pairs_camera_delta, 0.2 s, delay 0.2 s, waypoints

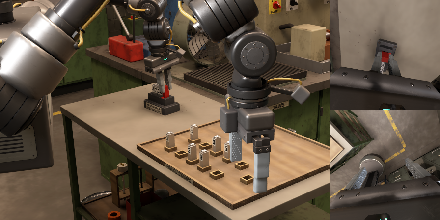R 141 100 907, 4 93 35, 20 34 -92, 110. L 2 -77 1813, 14 90 42, -76 37 -53, 19. Camera 1510, -4 -93 -35

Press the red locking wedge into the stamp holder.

R: position x=+0 y=+0 z=+0 rotation rx=+0.0 ry=+0.2 rz=+0.1 | L: position x=+5 y=+14 z=+9 rotation rx=-3.5 ry=-1.9 rz=+4.3 grip=-19
